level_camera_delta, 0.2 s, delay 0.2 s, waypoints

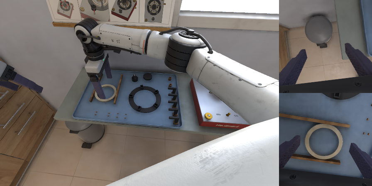R -161 444 393, 1 100 -1, -9 -1 -100, 120. L -447 372 316, 3 95 31, 99 0 -10, 93. Base. Head -20 52. Camera 515, 0 79 62, 100 0 0

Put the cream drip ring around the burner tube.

R488521505501500501500 L501500501500500500500 B499500500 E500500
